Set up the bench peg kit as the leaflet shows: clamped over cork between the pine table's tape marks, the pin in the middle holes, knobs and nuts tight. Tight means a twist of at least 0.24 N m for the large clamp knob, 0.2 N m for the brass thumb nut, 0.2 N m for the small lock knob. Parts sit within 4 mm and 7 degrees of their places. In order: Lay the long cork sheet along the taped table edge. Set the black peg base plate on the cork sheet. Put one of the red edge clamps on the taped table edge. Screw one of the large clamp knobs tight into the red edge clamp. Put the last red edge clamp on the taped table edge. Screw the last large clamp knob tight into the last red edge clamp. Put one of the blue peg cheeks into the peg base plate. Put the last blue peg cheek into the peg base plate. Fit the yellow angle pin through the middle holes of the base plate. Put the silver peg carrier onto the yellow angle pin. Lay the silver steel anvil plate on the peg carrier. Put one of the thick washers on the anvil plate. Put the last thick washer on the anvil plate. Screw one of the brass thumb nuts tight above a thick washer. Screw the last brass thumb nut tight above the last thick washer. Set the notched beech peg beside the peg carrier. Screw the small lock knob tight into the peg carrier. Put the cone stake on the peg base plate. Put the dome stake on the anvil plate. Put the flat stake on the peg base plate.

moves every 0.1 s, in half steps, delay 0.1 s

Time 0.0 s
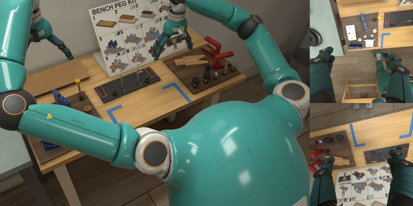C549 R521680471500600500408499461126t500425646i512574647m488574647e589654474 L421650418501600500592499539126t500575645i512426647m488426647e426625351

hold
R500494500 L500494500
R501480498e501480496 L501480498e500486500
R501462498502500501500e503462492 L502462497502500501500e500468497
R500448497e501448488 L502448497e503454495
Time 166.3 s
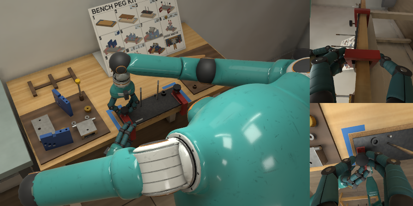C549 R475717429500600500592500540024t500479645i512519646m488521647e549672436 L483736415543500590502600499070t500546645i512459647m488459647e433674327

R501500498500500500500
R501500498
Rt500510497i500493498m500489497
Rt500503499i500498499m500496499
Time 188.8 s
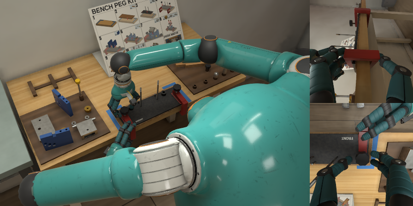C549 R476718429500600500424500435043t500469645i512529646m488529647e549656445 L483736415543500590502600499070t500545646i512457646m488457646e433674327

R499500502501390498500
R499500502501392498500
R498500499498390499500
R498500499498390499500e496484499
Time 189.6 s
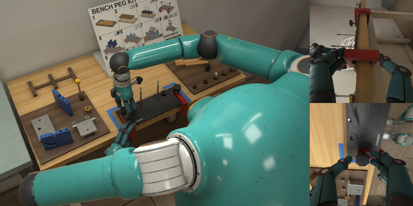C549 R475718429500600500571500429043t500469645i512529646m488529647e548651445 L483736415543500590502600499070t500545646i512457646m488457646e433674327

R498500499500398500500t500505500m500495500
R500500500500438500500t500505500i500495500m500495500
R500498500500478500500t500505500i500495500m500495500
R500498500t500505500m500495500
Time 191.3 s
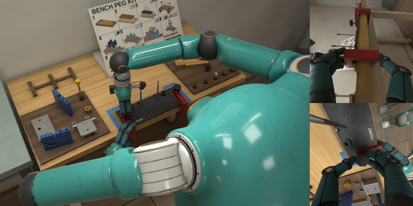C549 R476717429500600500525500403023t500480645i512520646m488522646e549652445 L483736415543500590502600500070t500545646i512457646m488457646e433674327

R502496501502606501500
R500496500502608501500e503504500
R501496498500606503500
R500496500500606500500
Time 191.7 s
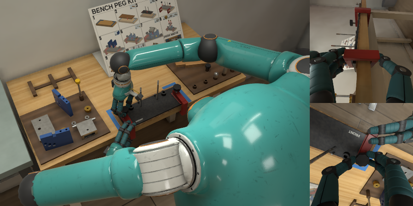C549 R476717429500600500439500421023t500480645i512519646m488522646e549655445 L482736415543500590502600499070t500545646i512457646m488457646e433674328

R500496500500606500500
R500494500502608501500
R500496500502608501500e501506498
R500496500502606501500
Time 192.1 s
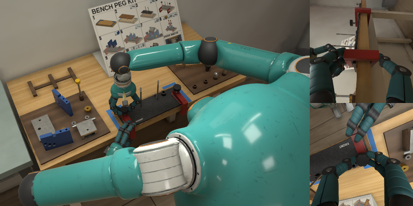C549 R476717429500600500401500489023t500480645i512519646m488521646e550658444 L483735415543500590502600499070t500544646i512457646m488457646e433674328

R498494499500606500500
R498496499500608500500
R498496499502606501500
R498494499502606501500
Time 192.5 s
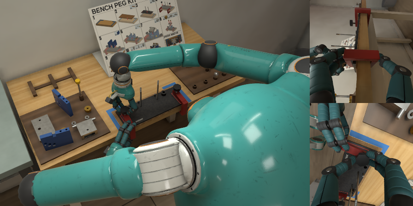C549 R476718429500600500423500564023t500480645i512519646m488521646e550661443 L483736415543500590502600499070t500544646i512457646m488457646e433674328

R498496499500608500500e499508494
R498496499500608500500
R498494499502608501500
R497494500500606503500
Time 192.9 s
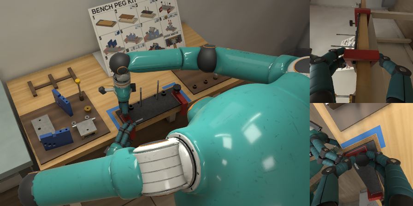C549 R476718428500600500493500600023t500480645i512519646m488521646e549663441 L483736415543500590502600499070t500544646i512457646m488457646e432674327

R498496499500606503500
R500494500500608500500e498512489
R500494500500598500500
R498496499500562500500
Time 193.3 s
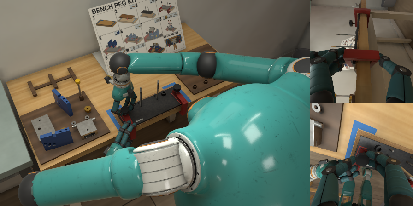C549 R475718429500600500559500580023t500480645i512519646m488522646e549668439 L483736415543500590502600499070t500544646i512457646m488457646e432674327

hold
hold
hold
R500498500
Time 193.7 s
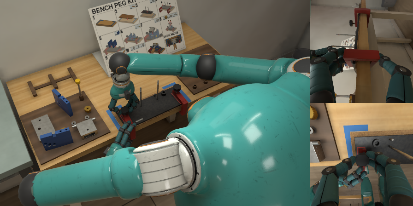C549 R475718429500600500585500553023t500480645i512519646m488522646e549669438 L483736415543500590502600499070t500544646i512457646m488457646e433674327

R500502500t500522491i500482493m500481494
Rt500508497i500494498m500493498
Rt500499500i500501500m500501500
Rt500498500i500502500m500502500
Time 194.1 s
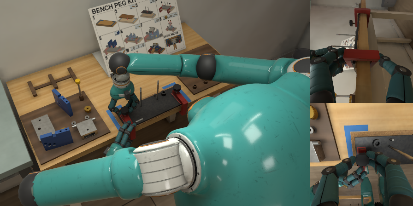C549 R475718429500600500585500553024t500479645i512520646m488522647e549669438 L483736415543500590502600499070t500544646i512457646m488457646e433674327

Rt500497500i500503500m500503500
Rt500497500i500504500m500504500
Rt500492500i500509500m500507500
Ri500507500m500505500
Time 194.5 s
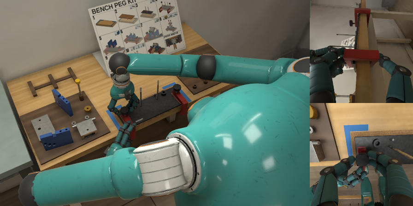C549 R475718429500600500585500553032t500476645i512524647m488526647e549669438 L483736415543500590502600499070t500544646i512457646m488457646e433674327

hold
hold
R500500500500494500500
R500500500500460500500
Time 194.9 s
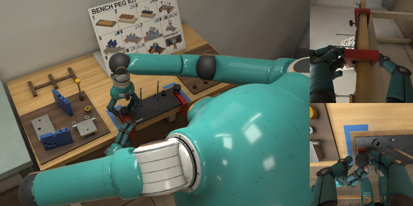C549 R475718429500600500584500554043t500470645i512530647m488530647e549669438 L483736415543500590502600499070t500544646i512457646m488457646e433674327

R501500498500420500500
R501498498500404500500e502480514
R501498498500402500500
R502498501500400500500
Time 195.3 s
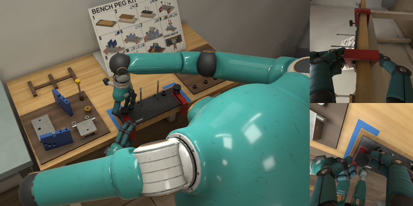C549 R475718428500600500549500587043t500469645i512530647m488530647e549667439 L483736415543500590502600499070t500544646i512457646m488457646e433674327

R502500501498400499500
R500500500498400499500
R502500501500400500500
R502500501500400500500e502480511
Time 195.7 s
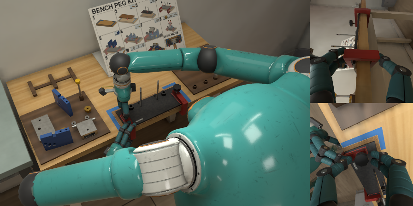C549 R476718428500600500476500597043t500469645i512530647m488530647e549663441 L483736415543500590502600499070t500544646i512457646m488457646e433674327

R502498501500400500500t500503501i500496500m500495500
R502498501500400500500t500504501i500495500
R502502501500406497500t500504500i500495500m500495500
R499500502500442497500t500505500i500495500m500495500
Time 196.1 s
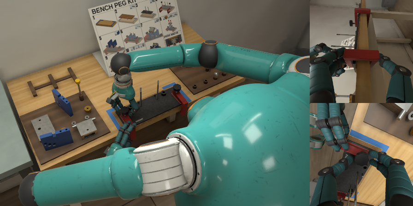C549 R476718429499600500416499554039t500471646i512527647m488527647e550660443 L483736415543500590502600499070t500544646i512457646m488457646e433674327

R499500502500480500500t500506500i500495500m500495500
R500500500i500495500m500495500
Rt500502500i500495500m500495500
R500498500t500500499i500500499m500495500
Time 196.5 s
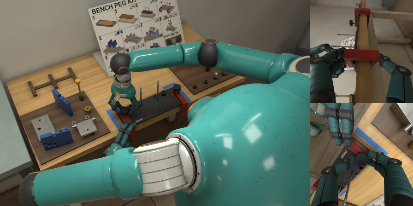C549 R476718429500600500405500531028t500477646i512522647m488521647e550659444 L483736415543500590502600499070t500544646i512457646m488457646e433674327

R500496500500500500500t500502499i500499499m500499499
R500494500500506500500t500515495i500490497m500491497
R500494500500542500500t500525490i500482494m500483493
R498496499500580500500i500482494
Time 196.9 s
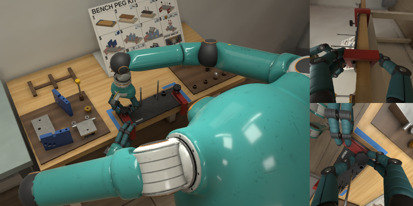C549 R476717429500600500407500537025t500478645i512521646m488520647e550659444 L483736415543500590502600499070t500544646i512457646m488457646e433674327

R498496499502598501500t500525489i500480493m500481493e500506497
R498496499502600501500t500528486i500478491m500479491
R498496499500602503500t500530484i500476490m500477490
R498496499499602502500
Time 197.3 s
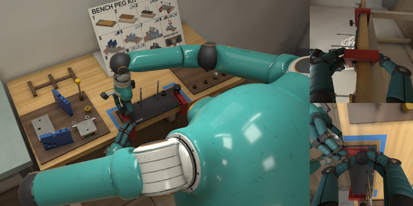C549 R476717429500600501446500584023t500479645i512520646m488519646e549661443 L483736415543500590502600499070t500544646i512457646m488457646e433674327

R498496499500600500500t500530485
R498496499502602501500m500477490
R497496500502602501500e499508492
R497496500500600500500
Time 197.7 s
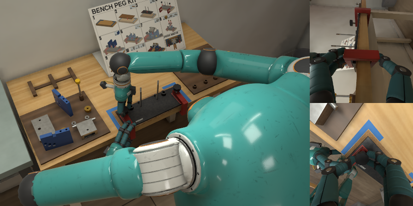C549 R476717428500600500529500596023t500479645i512520646m488519646e550665440 L483736415543500590502600499070t500544646i512457646m488457646e433674327

R497496500500602500500
R499496502502594501500
R499496502502560501500
hold
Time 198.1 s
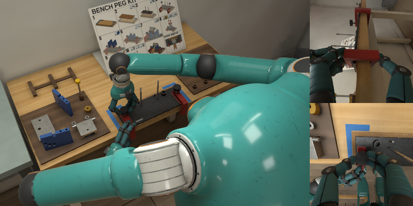C549 R475717429500600500584500554023t500479645i512520646m488519646e549668438 L483736415543500590502600499070t500544646i512457646m488457646e433674327

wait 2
R500500500
R500502500t500523490i500482493m500482493
Rt500508497i500493498m500494498
R499502502500500500500t500499500i500501500m500501500
Rt500498500i500502500m500502500
Rt500497500i500503500m500503500
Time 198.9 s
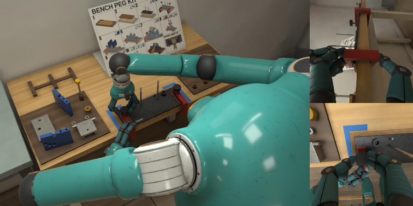C549 R475718429500600500586500551025t500478645i512522646m488520646e549669437 L483736415543500590502600499070t500544646i512457646m488457646e433674327

Rt500496500i500504500m500503500
Rt500492500i500507500m500509500
hold
Rt500496500m500505500
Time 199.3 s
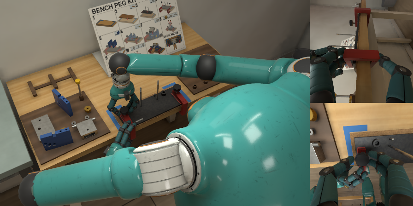C549 R475718429500600500586500551035t500474645i512526646m488525647e549669437 L483736415543500590502600499070t500544645i512457646m488456646e433674327

hold
R501500498500492500500
R501500498500458500500
R502500501500422500500e502482514
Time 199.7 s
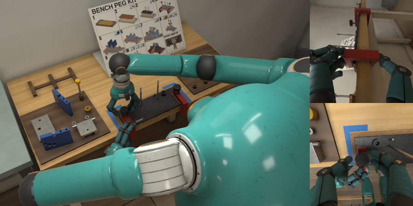C549 R475718429500600500586500552043t500470645i512530646m488530647e549669437 L483736415543500590502600499070t500544645i512457646m488456646e433674327

R502498501500404500500
R501498498498400499500
R501500498498400499500
R502500501500400500500
